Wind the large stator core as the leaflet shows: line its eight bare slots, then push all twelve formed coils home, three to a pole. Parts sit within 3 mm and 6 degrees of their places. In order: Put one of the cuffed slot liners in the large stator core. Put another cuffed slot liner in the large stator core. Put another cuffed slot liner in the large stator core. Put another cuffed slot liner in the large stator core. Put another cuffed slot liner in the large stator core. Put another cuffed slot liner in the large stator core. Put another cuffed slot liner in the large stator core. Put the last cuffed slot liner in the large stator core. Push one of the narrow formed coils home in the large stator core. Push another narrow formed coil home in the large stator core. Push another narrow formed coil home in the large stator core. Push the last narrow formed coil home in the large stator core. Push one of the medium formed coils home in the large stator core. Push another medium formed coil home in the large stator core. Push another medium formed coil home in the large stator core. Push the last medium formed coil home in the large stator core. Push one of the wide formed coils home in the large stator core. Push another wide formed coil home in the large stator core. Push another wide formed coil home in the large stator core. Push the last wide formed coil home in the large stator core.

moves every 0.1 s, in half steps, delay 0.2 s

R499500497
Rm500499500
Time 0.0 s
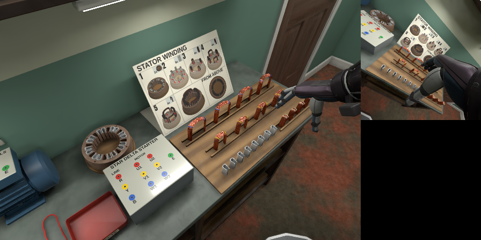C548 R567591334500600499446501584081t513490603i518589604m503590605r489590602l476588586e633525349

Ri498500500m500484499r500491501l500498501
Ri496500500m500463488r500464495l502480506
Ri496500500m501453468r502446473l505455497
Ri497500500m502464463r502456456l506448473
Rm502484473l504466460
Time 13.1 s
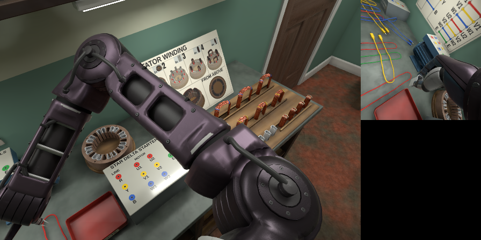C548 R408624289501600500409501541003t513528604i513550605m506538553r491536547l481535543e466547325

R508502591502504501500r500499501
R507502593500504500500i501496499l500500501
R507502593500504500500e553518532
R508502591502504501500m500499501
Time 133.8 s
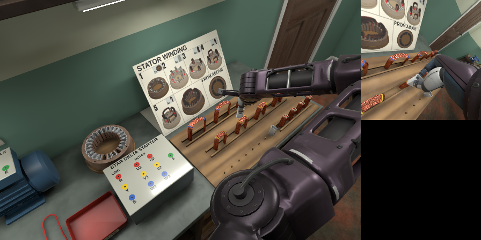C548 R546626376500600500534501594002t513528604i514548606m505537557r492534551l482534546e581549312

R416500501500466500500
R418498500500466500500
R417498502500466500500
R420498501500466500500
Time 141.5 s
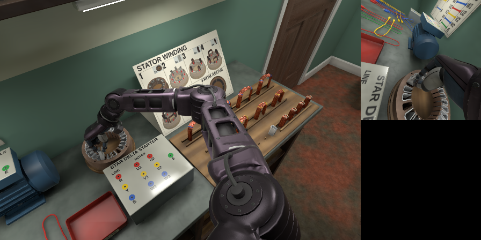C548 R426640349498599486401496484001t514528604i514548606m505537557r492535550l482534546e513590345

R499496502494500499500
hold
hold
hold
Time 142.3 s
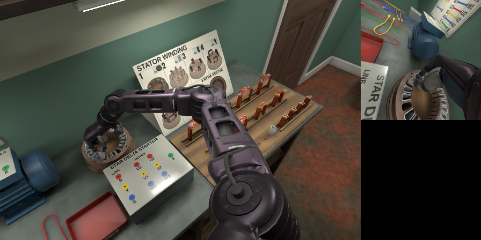C548 R426640349498599488401496484001t513528604i514548606m505537557r492535550l482534546e513590345

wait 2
R499496497
R501494498500502500500
R503494499494508499500
R503496502486514496500
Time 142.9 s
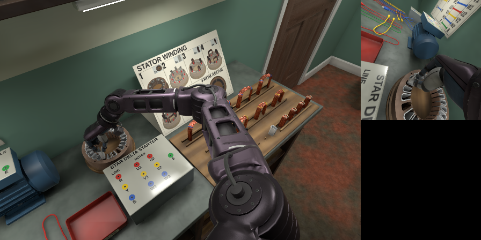C548 R426640349497599488401495484001t513528604i514548606m505537557r492535550l482534546e513590345

R503500502481510496500
R501500503479504497500
R501500503480500498500
R501502503485500498500
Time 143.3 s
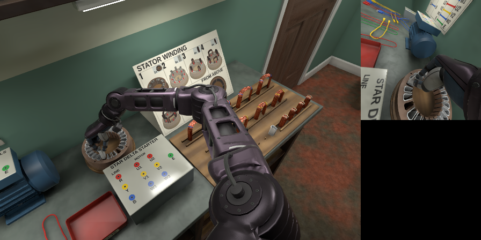C548 R426640350499598478400497491001t513528604i514548606m505537557r492535550l482534546e513590345

R500502500491500499500
hold
R501498498
hold
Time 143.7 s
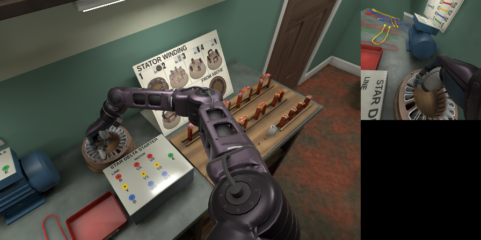C548 R426640350499595469400497491001t513528604i514548606m505537557r492535550l482534546e511592344

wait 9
R499500497500498500500
R499500497498496499500
R499500497
R499502497
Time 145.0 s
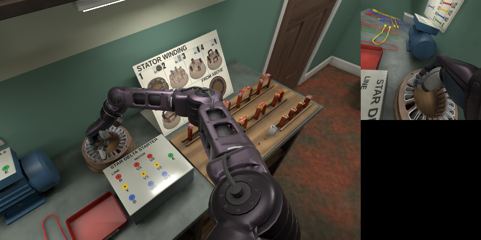C548 R426640350500595469401497490001t513528604i514548606m505537557r492535550l482534546e511592344

R501504498
hold
R500500500
R498500499503500502500
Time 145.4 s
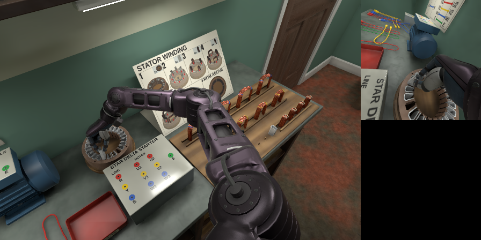C548 R426641350500595468401497490001t513528604i514548606m505537557r492535550l482534546e510593344

R499498497509500501500
R501498494513500501500
R501498491515500502500
R501502491512500503500
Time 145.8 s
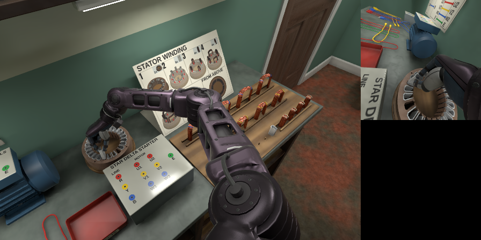C548 R426641351500596472401497489001t513528604i514548606m505537557r492535550l482534546e510592344

R501502491511500502500
R501504491511500502500
R502504492512500503500
R502506492513500501500
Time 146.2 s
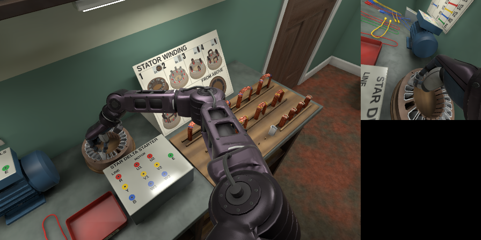C548 R426642350499598480401496489001t513528604i514548606m505537557r492535550l482534546e513592344

R502506492511500502500
R500506493509500501500
R500508496506500501500
R500508496504500500500
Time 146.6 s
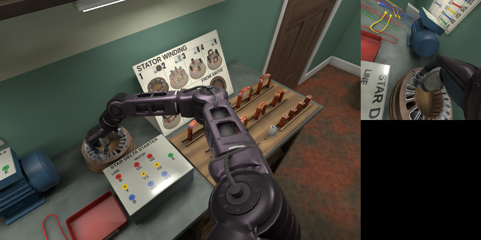C548 R426643349497599489401496489001t513528604i514548606m505537557r492535550l482534546e514591345

R502506497
R499504497
R499504497
R499504497
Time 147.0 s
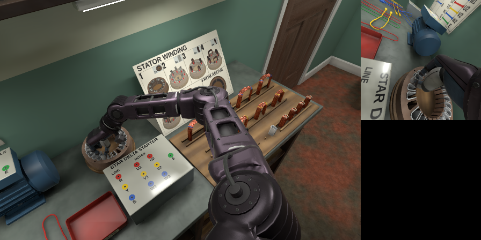C548 R426645349497600492401496489001t513528604i514548606m505537557r492535550l482534546e515591345

R501504498
R499504497
R499502497
hold
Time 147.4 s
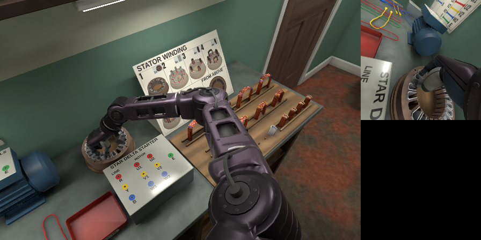C548 R426646349497600492401496489001t513528604i514548606m505537557r492535550l482534546e515592344

hold
Rt500503499i500497499
Rt501500500i500499500
Rt500498500i500502500
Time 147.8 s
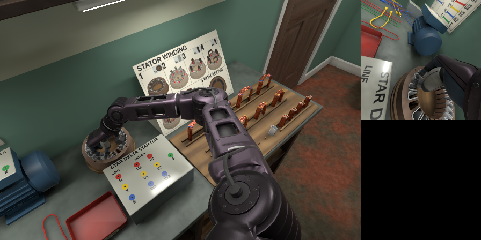C548 R426646349497600492401496489001t513528604i514548606m505537557r492535550l482534546e514592344

Rt500496500i500504500
Rt499491500i499511499m500500501r500500501l500500501
Rt499493500i499510499m500499503r500499503
Rt499497500i499506500r500499504l500500502
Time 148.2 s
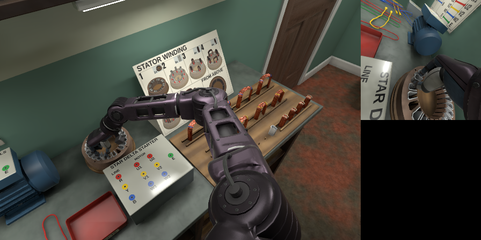C548 R426646349497600492401496489005t513526604i513549606m505537557r492535550l482534546e514592344

Rm500499503r500499503
Rt500501500m500500502
Rr500500501l500500501
Rm500501501r500500501l501499502
Rm500501501
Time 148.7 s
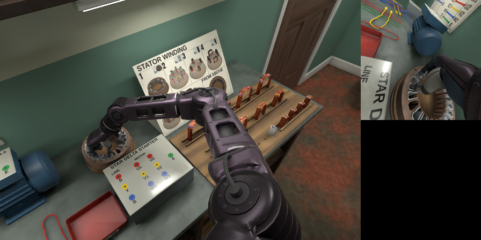C548 R426646349497600492401496489014t512521604i512558606m506536561r492534555l482534548e514592344

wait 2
R501476498
R505452499502502501500
R523442504505512499500
R547444512508522495500
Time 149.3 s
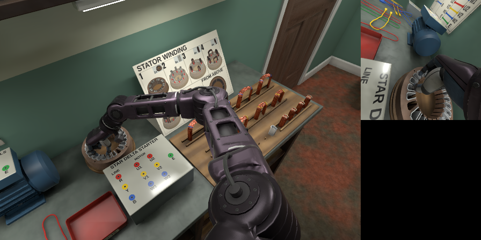C548 R426644349497600492401496489014t512521604i512558606m506537562r492534555l482533550e515592345

R562448517509528493500
R567454517509532493500
R561468518508534495500
R553482520504534498500
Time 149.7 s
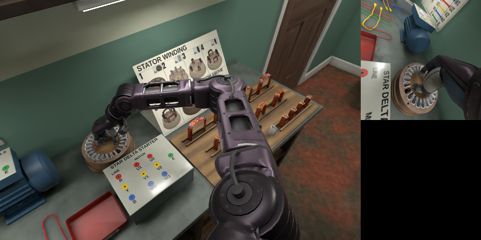C548 R437632352499600498400499505014t512521604i512558606m506537562r492534555l482533550e524584346

R548494522501534498500
R546498521500534500500
R546500521500534500500
R546500521500534500500
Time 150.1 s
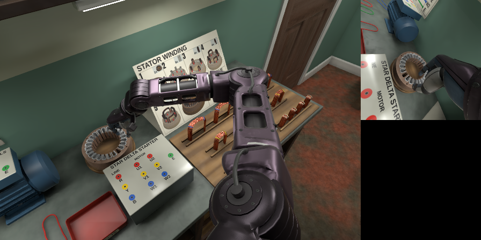C548 R448628356500600500405500530014t512521604i512558606m506537562r492534555l482533550e536578345

R544500520500536500500
R543500521500536500500
R543500521501536498500
R545500522499534497500
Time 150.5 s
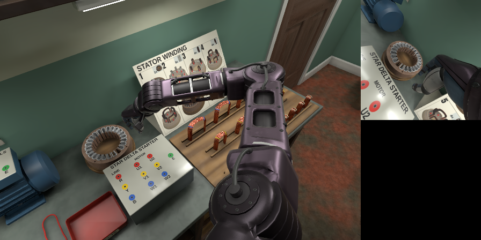C548 R458628361500600500416500554014t512521604i512558606m506537562r492534555l482533550e543574344

R546498521498534499500
R546498521500536500500
R544498520500536500500
R546498521501534498500
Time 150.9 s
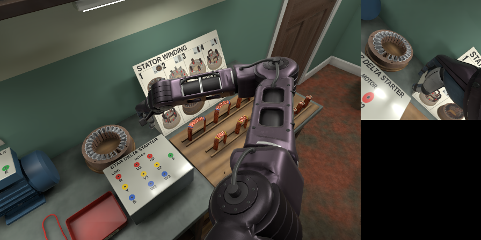C548 R468628366500600499432501574014t512521604i512558606m506537562r492534555l482533550e549571342

R553500520501534498500
R563500519500534500500
R579498517500534500500e541474475
R590498517500534500500
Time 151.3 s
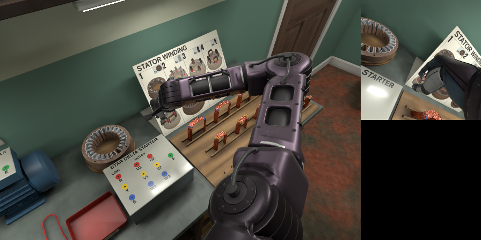C548 R479628370500600500453501588014t512521604i512558606m506537562r492534555l482533550e553567339

R595498520500536500500
R594500519501536498500
R594500519501534498500
R595502520498534499500
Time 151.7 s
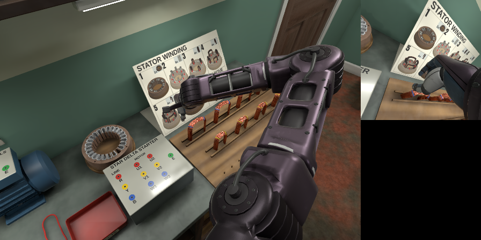C548 R498628374500600499478500597014t512521604i512558606m506537562r492534555l482533550e563560333

R595500520498534499500e533480468
R595500520501534498500
R593500521501534498500
R591500520501534498500
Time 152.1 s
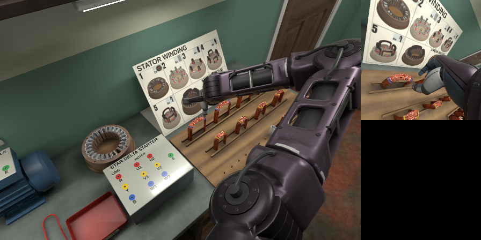C548 R519628378500600499502501600014t512521604i512558606m506537562r492534555l482533550e570554326

R588502516500534500500
R589504511500536500500
R589510500501536498500
R584516488499534497500
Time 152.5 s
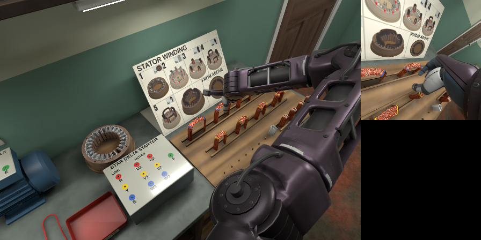C548 R539629382500600499528501596014t512521604i512558606m506537562r492534555l482533550e574551321

R583518482498534499500
R583518482500536500500
R583518482501536498500
R585518479501536498500
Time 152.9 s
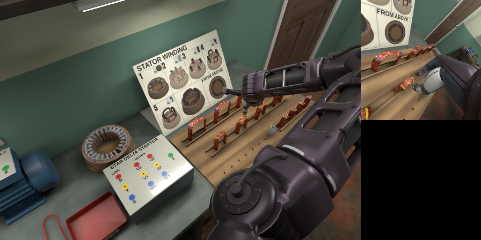C548 R555632380500600499548501588014t512521604i512558606m506537562r492534555l482533550e577549316

R584520476500536500500e515508483
R579522477498534499500
R564528483499528497500
R544536489501520498500
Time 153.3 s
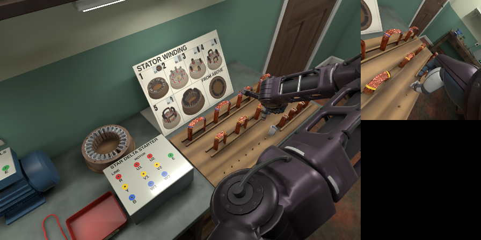C548 R575637375499600499572501570014t512521604i512558606m506537562r492534555l482533550e580549313

R521538496500510500500
R505536499
R496522500
hold
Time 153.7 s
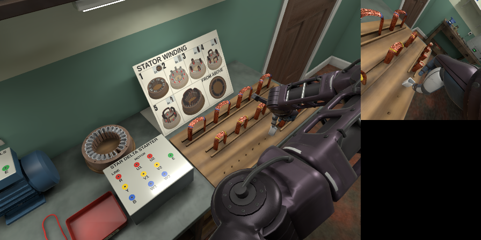C548 R583645373499600499580501560014t512521604i512558606m506537562r492534555l482533550e581553313

hold
hold
hold
hold
hold
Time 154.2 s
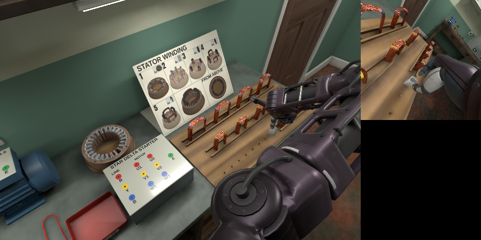C548 R583646373499600499580501560014t512521604i512558606m506537562r492534555l482533550e580554315

R496500500
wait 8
R500504500
R502512501
R502518501
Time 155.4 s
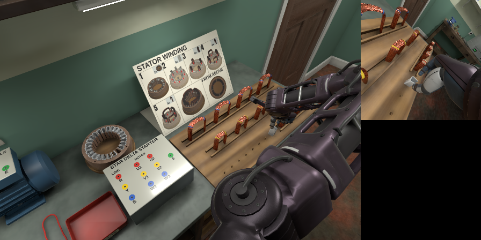C548 R583647373499600499580501560014t512521604i512558606m506537562r492534555l482533550e580555315

R500518500
R497518501
R498518499
R498512499
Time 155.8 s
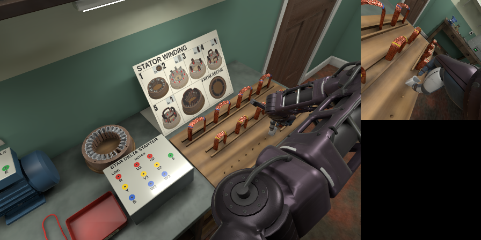C548 R584650374499600499580501560014t512521604i512558606m506537562r492534555l482533550e580556317

R498508499
hold
hold
hold
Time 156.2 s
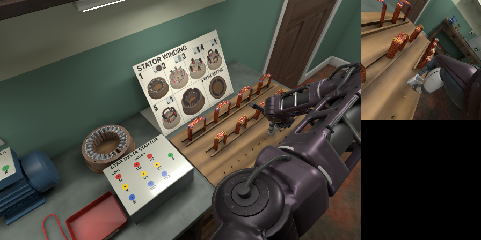C548 R584653374499600499580501560014t512521604i512558606m506537562r492534555l482533550e579558318

Rt500505500i500493500
hold
Ri501493499
Rt500504500i501492499
Rt500504500i501494500
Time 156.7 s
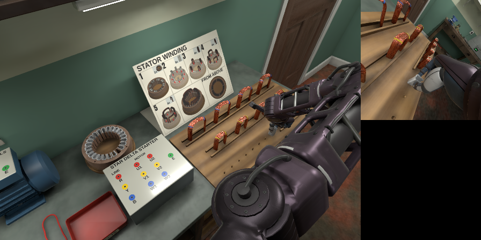C548 R584653374499600499580501560009t513524604i513554606m506537562r492534555l482533550e579558318

Rt500504500
Rt500502499i500498499
Rt501505498i501495497m500500499r500500498l500500499
Rm500500497l500500498
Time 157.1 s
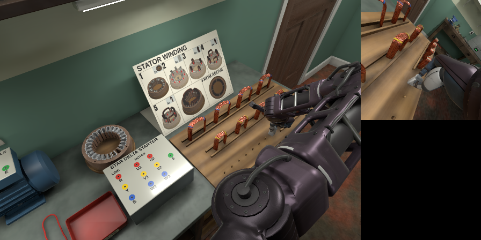C548 R584653374499600499580501560003t513527605i513548606m506537562r492534555l482533550e579558318

Rt500507499i501494499r500500497
Rt500506499i501494499m500500497l500500498
Rm500500497r500500498
Rr500501498l500501498
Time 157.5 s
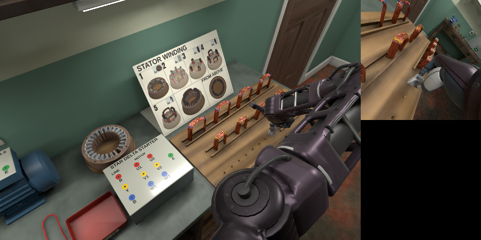C548 R584653374499600499580501560002t513528604i514548606m506537559r492534553l482533548e579558318

R498490499
R497472498
R495452497
R494436494501498498500
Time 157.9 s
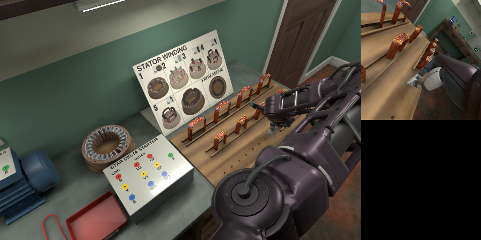C548 R584652374499600499580501560002t512528604i514548606m506537557r492535551l482534546e579558318

R488430486500488500500
R478432475500478500500
R469436470500470500500
R465442469500468500500e512460449
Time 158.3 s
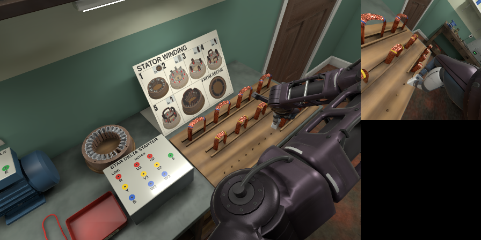C548 R582639372500600499576501565002t512528604i514548606m506537557r492535551l482534546e581550312

R465452469500468500500
R464466471500468500500
R462476470500468500500
R464482471499470502500
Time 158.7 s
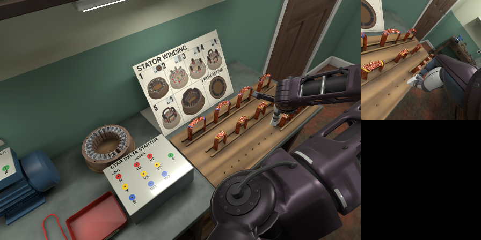C548 R576628366501600500559500580002t512528604i514548606m506537557r492535551l482534546e584541301

R469486474499476502500
R476490481500482500500
R484492488500488500500
hold
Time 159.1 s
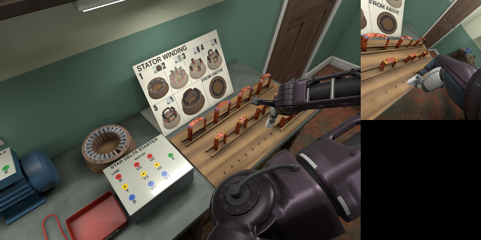C548 R569624360500600500542500591002t512528604i514548606m506537557r492535551l482534546e584537295

hold
Rt502506499
hold
B499498504
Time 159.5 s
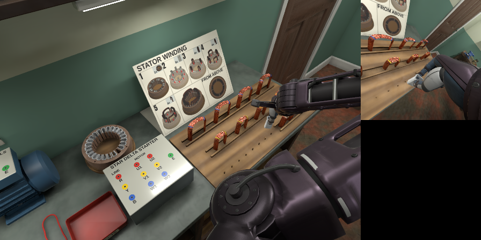C548 R568623360500600500539500592002t512528604i514548606m506537557r492535551l482534546e584536293

B494494514
B488487529
B483479544
B479473556
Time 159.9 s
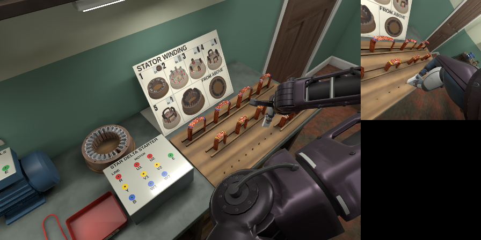C548 R567623361500600500537500593002t514528605i514548606m506537557r492535551l482534546e585536295

B476469565
B473466572
B473465574
B474466572
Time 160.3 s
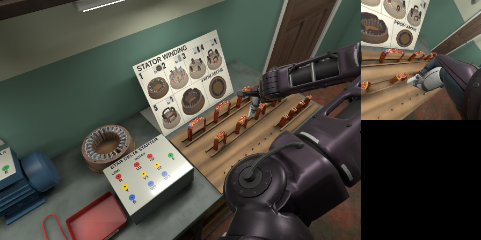C548 R558624373500600499523501597002t514528605i514548606m506537557r492535551l482534546e585536311

B476468566
B478473557
B482479546
B488486531
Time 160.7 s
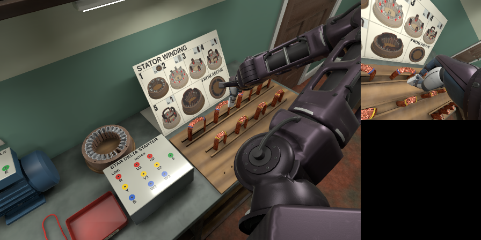C548 R541624389500600499500501600002t514528605i514548606m506537557r492535551l482534546e582536332

B494493516
hold
hold
Rt500505498
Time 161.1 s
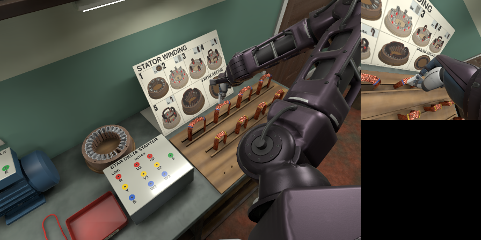C548 R534624393500600500492501600002t514528605i514548606m506537557r492535551l482534546e579536341

hold
hold
hold
hold
